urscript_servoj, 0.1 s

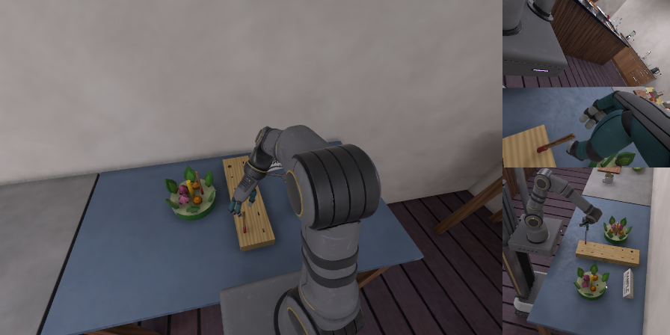R joints -15 13 -17 114 35 78 -137, 356 82 195, 0 -1 -100, -49 87 -1, 31, tips 13 17 105, 18 62 106, 3 61 105. Torso joints 594. Base. Camera 17 141 745, 66 -15 -73, -23 -97 0
servoj([-0.2657, 0.2300, -0.3011, 1.9927, 0.6149, 1.3582, -2.3927])
rq_move(156)
set_thumb([0.013, 0.017, 0.105])
set_index([0.018, 0.062, 0.106])
set_middle([0.003, 0.061, 0.105])
set_torso([0.594])
set_base([0.000, 0.000, 0.0000])

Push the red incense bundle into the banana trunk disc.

servoj([-0.2654, 0.2418, -0.2950, 1.9908, 0.6252, 1.3602, -2.4029])
rq_move(154)
set_base([0.000, 0.000, 0.0002])
